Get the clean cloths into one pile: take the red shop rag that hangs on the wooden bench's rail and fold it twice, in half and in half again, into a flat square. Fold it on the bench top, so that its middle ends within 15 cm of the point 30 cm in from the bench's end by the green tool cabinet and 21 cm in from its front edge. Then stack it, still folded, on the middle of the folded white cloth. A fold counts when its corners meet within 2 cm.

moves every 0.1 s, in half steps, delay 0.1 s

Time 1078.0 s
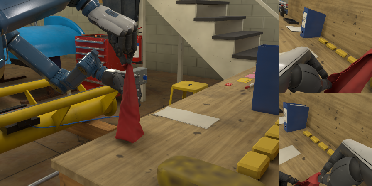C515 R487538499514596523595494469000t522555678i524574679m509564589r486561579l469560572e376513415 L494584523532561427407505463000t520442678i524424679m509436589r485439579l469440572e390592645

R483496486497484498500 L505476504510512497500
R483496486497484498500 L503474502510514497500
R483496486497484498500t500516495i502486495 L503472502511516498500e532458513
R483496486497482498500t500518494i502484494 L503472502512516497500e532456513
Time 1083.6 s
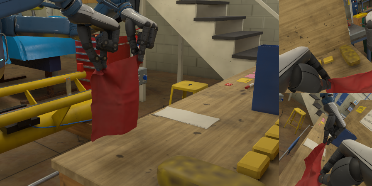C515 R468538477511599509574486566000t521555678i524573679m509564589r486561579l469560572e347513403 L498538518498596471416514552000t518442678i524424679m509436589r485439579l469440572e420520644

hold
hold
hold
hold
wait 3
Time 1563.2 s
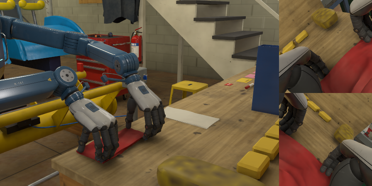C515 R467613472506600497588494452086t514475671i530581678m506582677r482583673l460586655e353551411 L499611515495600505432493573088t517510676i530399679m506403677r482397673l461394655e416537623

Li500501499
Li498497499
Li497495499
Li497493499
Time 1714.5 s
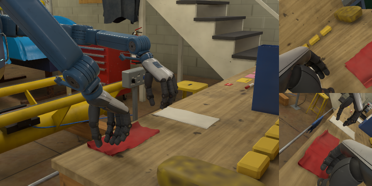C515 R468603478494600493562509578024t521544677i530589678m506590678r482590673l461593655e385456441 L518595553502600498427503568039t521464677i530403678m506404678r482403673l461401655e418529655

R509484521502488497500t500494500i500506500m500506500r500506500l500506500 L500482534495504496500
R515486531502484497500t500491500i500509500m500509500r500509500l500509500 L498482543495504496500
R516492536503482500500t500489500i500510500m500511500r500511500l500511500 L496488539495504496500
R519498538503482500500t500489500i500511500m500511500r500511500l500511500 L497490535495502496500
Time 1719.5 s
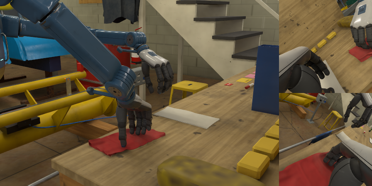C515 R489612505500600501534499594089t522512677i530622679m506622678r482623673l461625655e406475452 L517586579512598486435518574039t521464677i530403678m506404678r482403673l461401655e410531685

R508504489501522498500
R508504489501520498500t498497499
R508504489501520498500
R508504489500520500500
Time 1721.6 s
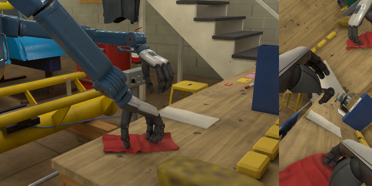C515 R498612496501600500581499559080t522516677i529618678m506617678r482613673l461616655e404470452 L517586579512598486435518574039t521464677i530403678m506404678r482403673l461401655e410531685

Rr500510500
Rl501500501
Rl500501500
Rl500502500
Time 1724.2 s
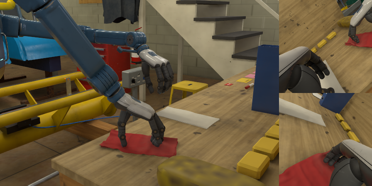C515 R498612496501600500599499517090t519511676i529622678m506622677r482625673l461629654e404466456 L517586579512598486435518574039t521464677i530403678m506404678r482403673l461401655e410531685

R496504499500522500500e506524492
R496504499498520499500e505530486
R496504499498520499500e503534482
R494504501500522500500e504536484
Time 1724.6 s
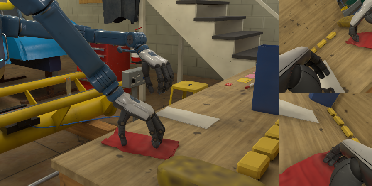C515 R498612495502600500600498501090t519511676i529622678m506622678r482625673l461629654e403469452 L517586579512598486435518574039t521464677i530403678m506404678r482403673l461401655e410531685

R496504499500522500500e504536484
R497504500500522500500
R496504499500522500500
R496504502498520499500
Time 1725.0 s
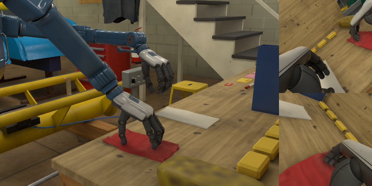C515 R498612495501600500599499485090t519511676i530622678m506622678r482625673l461629654e403473449 L517586579512598486435518574039t521464677i530403678m506404678r482403673l461401655e410531685

R497504500498520499500
R497504500500520500500
R497504500500514500500
hold
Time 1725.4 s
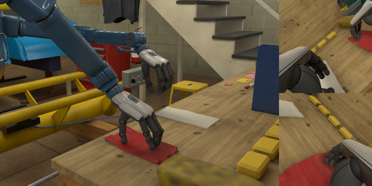C515 R498612495501600500595499470090t519511676i530622678m506622678r482625673l461629654e404474451 L517586579512598486435518574039t521464677i530403678m506404678r482403673l461401655e410532685

hold
hold
R494504501500510500500
R493504500500520500500
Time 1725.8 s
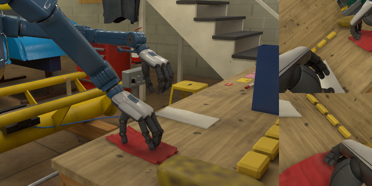C515 R498612495501600500595499468090t519511676i530622678m506622678r482625673l461629654e405474451 L517586579512598486435518574039t521464677i530403678m506404678r482403673l461401655e410531685

R493504503498522499500
R493504503498522499500e517524510
R493504503499522502500e514534501
R494504501500522500500
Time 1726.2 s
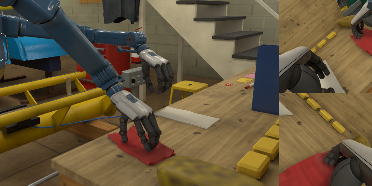C515 R497612495502600499588498453090t519511676i529622678m506622678r482625673l461629654e406475452 L517586579512598486435518574039t521464677i530403678m506404678r482403673l461401655e410531685

R494504501498522499500
R493504503497522500500
R495504504499522502500
R493504503500522500500
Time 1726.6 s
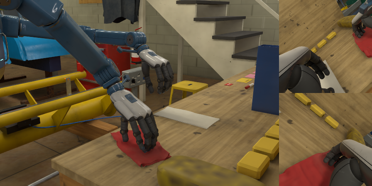C515 R497612495501600499579498439090t519511676i530622678m506622678r482625673l461629654e408478454 L517586579512598486435518574039t521464677i530403678m506404678r482403673l461401655e410531685

R493504503498524499500
R494504501497524500500
R494504501499522502500
R493504503500522500500
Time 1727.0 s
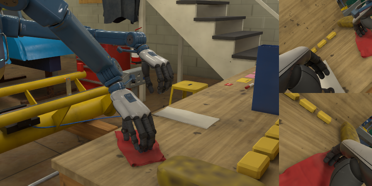C515 R496612495501600499568499426090t519511676i530622678m506622678r482625673l461629654e411478458 L517586579512598486435518574039t521464677i530403678m506404678r482403673l461401655e410531685

R493504503498522499500
R494504501497520500500
R496504502499514502500
hold
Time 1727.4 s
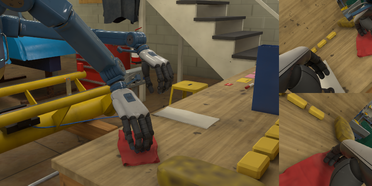C515 R496612495501600499556498417090t519511676i530622678m506622678r482625673l461629654e413479461 L517586579512598486435518574039t521464677i530403678m506404678r482403673l461401655e410531685

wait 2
R497500500
R497494500
R497482500500498500500
R496468502498496499500
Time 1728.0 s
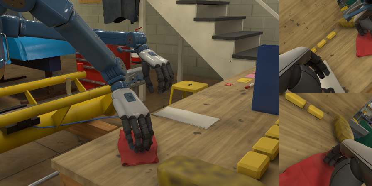C515 R496612495501600499555499417090t520511677i530622678m506622678r482625673l461629654e413479461 L517586579512598486435518574039t521464677i530403678m506404678r482403673l461401655e410532685

R496458502498490499500
R496458502500484500500
R497470500500476500500
R499484502500470500500
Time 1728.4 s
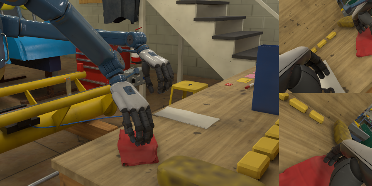C515 R495605495501600498561498421090t521511677i529622678m506622678r482625673l461629654e410474458 L517586579512598486435518574039t521464677i530403678m506404678r482403673l461401655e410531685

R499494502500466500500
R498496503501464498500
R496498502501466498500
R494498501503466500500
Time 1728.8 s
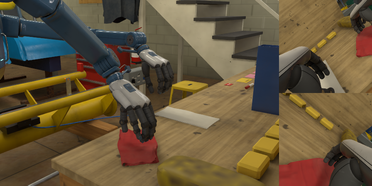C515 R496603495501600498579498439090t521511677i529622678m506622678r482625673l461629654e405473452 L517586579512598486435518574039t521464677i530403678m506404678r482403673l461401655e410531685

R496496502503464500500
R499496502501464498500
R497496500501466498500
R496496502501466498500
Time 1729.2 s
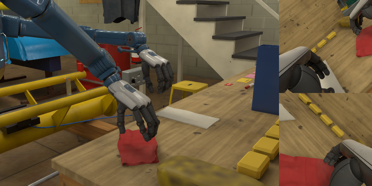C515 R495603495501600499593498463090t521511677i529622678m506622678r482625673l461629654e400473446 L517586579512598486435518574039t521464677i530403678m506404678r482403673l461401655e410531685

R498496503501466498500
R497498500503466500500
R497496500503464500500
R497496500501464498500
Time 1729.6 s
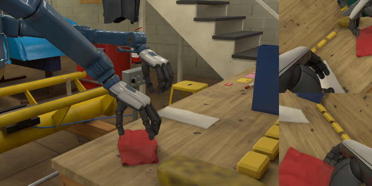C515 R495603495501600499599499488090t521511677i529622678m506622678r482625673l461629654e396473441 L517586579512598486435518574039t521464677i530403678m506404678r482403673l461401655e410532685

R499496502501466498500
R499498502503466500500
R498498503503466500500
R496496502500466500500
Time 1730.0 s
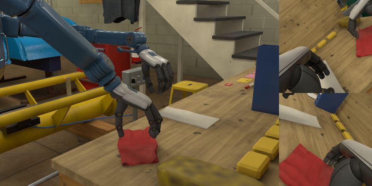C515 R495603495501600500599499516090t521511677i529622678m506622678r482625673l461629654e394471440 L517586579512598486435518574039t521464677i530403678m506404678r482403673l461401655e410532685

R497496500500466500500
R499496502501466498500
R502494501501470498500e544466583
R497496500500470500500e535488557
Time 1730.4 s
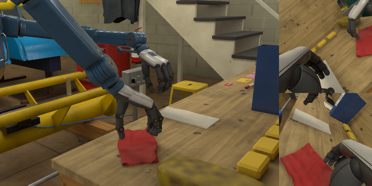C515 R495603496502600501591498542090t521511677i529622678m506622678r482625673l461629654e399461452 L517586579512598486435518574039t521464677i530403678m506404678r482403673l461401655e410532685

R496500499499468502500e529502538
R496500499499468502500
R496498502500466500500e524520518
R498498503500466500500e518528503
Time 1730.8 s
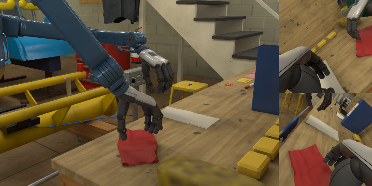C515 R495603495502600501578498563090t521511677i529622678m506622678r482625673l461629654e402459459 L517586579512598486435518574039t521464677i530403678m506404678r482403673l461401655e410531685

R497498500500466500500e518532498
R497496500502466501500e520536497
R497496500502466501500e517540493
R499496502500466500500e517542493
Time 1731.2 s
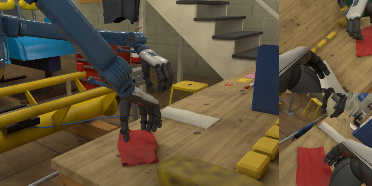C515 R495603496501600501558498582090t521511677i529622678m506622678r482625673l461629654e404463457 L517586579512598486435518574039t521464677i530403678m506404678r482403673l461401655e410531685

R499500502500466500500e519546491
R499504502500466500500e520552492
R497508500502472501500
R497510500502480501500e518546498
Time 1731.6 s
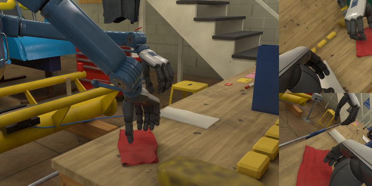C515 R495604496501600501533499594090t521511677i529622678m506622678r482625673l461629654e406471454 L517586579512598486435518574039t521464677i530403678m506404678r482403673l461401655e410531685

R499504502500488500500e516534499
hold
hold
hold
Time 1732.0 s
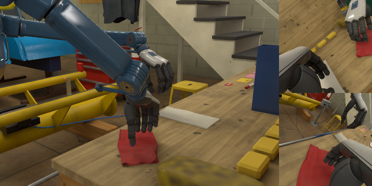C515 R495605495500600501523499597090t521511677i529622678m506622678r482625673l461629654e407475453 L517586579512598486435518574039t521464677i530403678m506404678r482403673l461401655e410531685

hold
R499498502
hold
R499498502
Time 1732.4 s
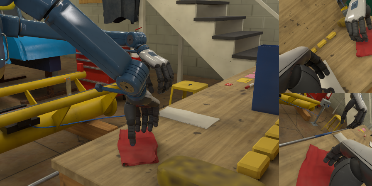C515 R495606495500600501524499597090t521511677i529622678m506622678r482625673l461629654e407475453 L517586579512598486435518574039t521464677i530403678m506404678r482403673l461401655e410531685

hold
R498498503
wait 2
R497500500
R497506500
R499514502
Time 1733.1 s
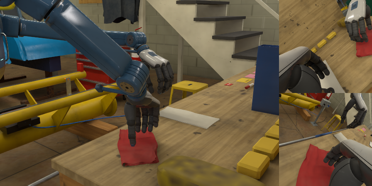C515 R495606496500600501524499597090t521511677i529622678m506622678r482625673l461629654e407476453 L517586579512598486435518574039t521464677i530403678m506404678r482403673l461401655e410531685

R498518503
R498520503
R496518502
R496514502
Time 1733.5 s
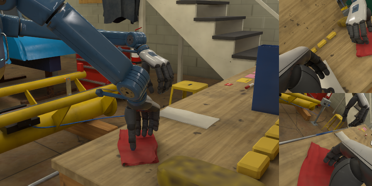C515 R496610496500600501524499597090t521511677i529622678m506622678r482625673l461629654e409479454 L517586579512598486435518574039t521464677i530403678m506404678r482403673l461401655e410531685

R497508500
R493506503500508500500
R489506505501516498500
R489504505501520498500
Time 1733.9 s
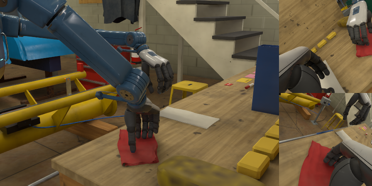C515 R495612496500600501526499597090t519511676i529622678m506622678r482625673l461629654e409479454 L517586579512598486435518574039t521464677i530403678m506404678r482403673l461401655e410531685

R488504506502520501500
R488504506502520501500
R486504505503520500500
R486504505501520498500
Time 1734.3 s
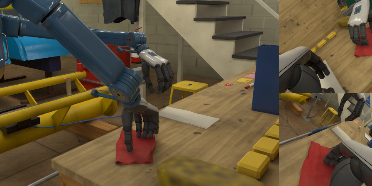C515 R494612497501600501540499592090t518510676i529621678m506622677r482625673l461629654e407476452 L517586579512598486435518574039t521464677i530403678m506404678r482403673l461401655e410531685

R486504505500520500500
R488504506502520501500
R486504505503518500500
R486504505501520498500
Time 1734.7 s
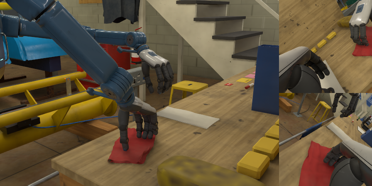C515 R492612498501600501553499585090t518510676i529621678m506623678r482625673l461629654e404473450 L517586579512598486435518574039t521464677i530403678m506404678r482403673l461401655e410531685

R486504505500520500500
R487504508502520501500
R487504508503520500500
R488504506500520500500
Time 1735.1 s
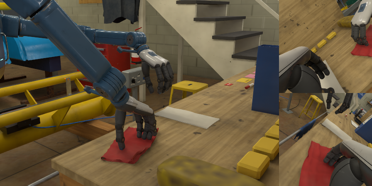C515 R491612499501600501565499576090t518511676i529622678m506623678r482625673l461629654e402471449 L517586579512598486435518574039t521464677i530403678m506404678r482403673l461401655e410531685

R488504506500520500500
R487504508501518498500
R486504505500520500500
R486504505500520500500
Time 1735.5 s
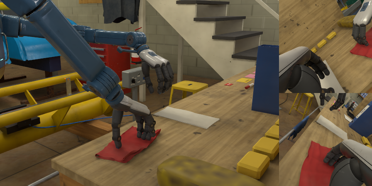C515 R489612500501600500575499566090t518511676i529622678m506623678r482625673l461629654e400469448 L517586579512598486435518574039t521464677i530403678m506404678r482403673l461401655e410531685

R488506506503518500500
R490504503502512501500
R493504503500504500500
hold
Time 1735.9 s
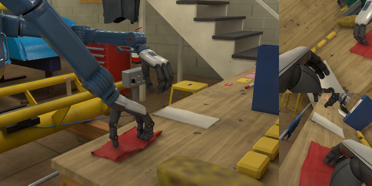C515 R488612500501600501582499557090t519511676i529622678m506623678r482625673l461629654e399468448 L517586579512598486435518574039t521464677i530403678m506404678r482403673l461401655e410531685

hold
R496500499
R494496501
R496486502
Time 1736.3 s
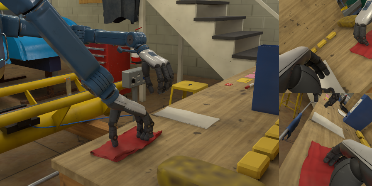C515 R487612501501600500582499557090t520511676i529622678m506623678r482625673l461629654e399468447 L517586579512598486435518574039t521464677i530403678m506404678r482403673l461401655e410531685

R497474500 L494498498
R497460500 L492498494
R497456500 L491500491
R496470502 L493500493
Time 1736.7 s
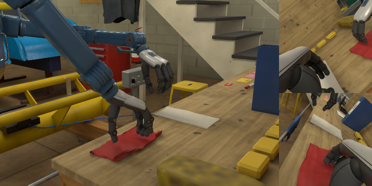C515 R487606500502600501582498557090t521511677i529622678m506622678r482625673l461629654e397464448 L517587578512598486435518574039t521464677i530403678m506404678r482403673l461401655e410532685

hold
hold
R500498500
hold
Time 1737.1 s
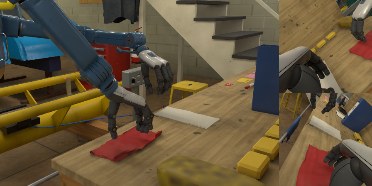C515 R487604500501600501582498557090t521511677i529622678m506622678r482625673l461629654e396461449 L517587577512598486435518574039t521464677i530403678m506404678r482403673l461401655e411532684

hold
hold
R496494502
hold
hold
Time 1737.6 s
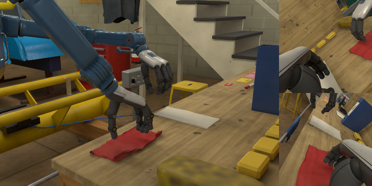C515 R487604500501600501582498557090t521511677i529622678m506622678r482625673l461629654e396461449 L517587577512598486435518574039t521464677i530403678m506404678r482403673l461401655e410532684

hold
R490488483500496500500t501503500i500498499m500497500r500497500l500497501 L492502487503504500500t500503500i500497500m499497500r500497500l500496500
R482478460500492500500t501507500i500495499m500493500r500493500l500493501 L487508471506510499500t500507500i500494500m499493500r500493500l500493500
R474480440500488500500t501510500i500492500m500490500r500490500l500490500 L481512454507514497500t500508500i500492500m500492500r500491500l500491500
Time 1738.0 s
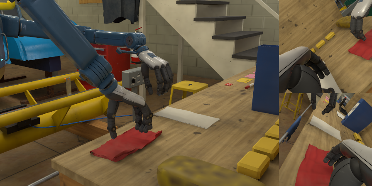C515 R486602498501600501581498558087t521512677i529620678m506621678r482623673l461627655e395460449 L516588575511598487437517576042t521465677i530402678m506402678r482402673l461399655e411532683

R470488429500486500500t500511500i500490500m500489500r500489500l500490499 L479514450507516497500r500494500
R469492423502486501500t500510500i500489500m500489500r500489500l500491499 L479516450508516499500
R469494423502484501500t500502500i500495500m500495500r500495500l500495500 L481516452508518499500m500499500e515500444
R471492425499484502500t500502500i501496500m500496500r500495500l500494500 L481516452507518497500e514500446
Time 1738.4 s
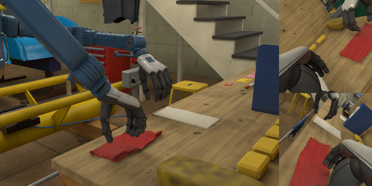C515 R480600482502600502575497567062t522525677i529608678m506607678r482610673l461613655e387459440 L512592564511599492447513584055t521472677i530395678m506395678r482394673l461391655e413533675

R471492425499486502500t500502500 L481514452508516496500e511510444
R469490426499486502500i500498500l500497500 L481514452508516496500e510510441
R469492426499486502500t500505500i500497500m500499500 L479514453507516497500
R474494440499488502500t500501500i500499500m499500500 L482510463506514499500
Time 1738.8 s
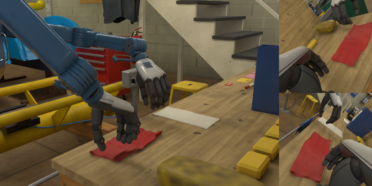C515 R475599465502600502567497575057t522527677i530606678m506605678r482606673l461609655e379460433 L509596554512599496459509591056t521472677i530395678m506395678r482394673l461391655e416533665

R482494460499492502500t500503500i500499500m500499500 L489506475503510500500
R490496480t500499500i500501500m500501500 L493502490503504500500
R495496496498498503500
Rm500501500
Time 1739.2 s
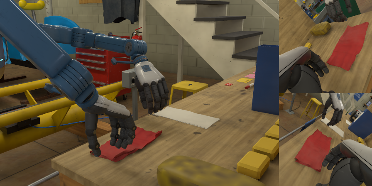C515 R472599457502600502563497578055t522529677i530605678m506605678r482606673l461609655e376462430 L507597549512599499464505593056t521472677i530395678m506395678r482394673l461391655e417534659

R498496503
L497496500
hold
R497498500
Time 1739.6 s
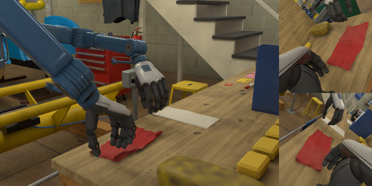C515 R472599457501600501562499578056t521528677i530605678m506605678r482606673l461609655e377461431 L507597549512599499464506593056t521472677i530395678m506395678r482394673l461391655e417534659

L497496500
hold
hold
hold
R501498506t500498500i500502500m500502500r500502500l500502500 L492498497498506499500t500502500i500498500m500498500r500498500l500498500
